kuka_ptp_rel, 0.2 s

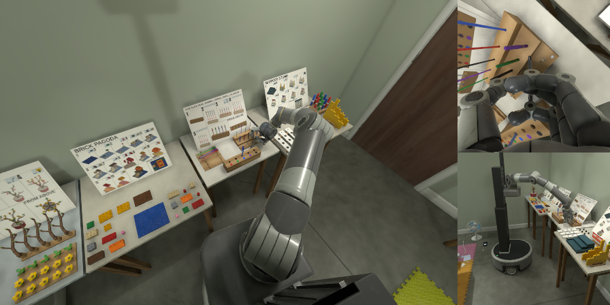R joints 51 78 30 58 -21 54 82, 707 -336 825, 29 29 -91, -64 -65 -41, 8, tips 0 -43 169, 30 -25 119, 0 -12 158, -30 -25 119. Torso joints 853. Base. Head -20 52. Camera 11 130 1716, 58 -21 -79, -34 -94 0

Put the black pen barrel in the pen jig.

PTP_REL {A1 0.53, A2 0.63, A3 0.41, A4 0.30, A5 0.53, A6 -1.08, A7 -0.62}
GRIP(6.8)
SET_thumb({thumb_x 0.0, thumb_y 1.2, thumb_z -0.7})
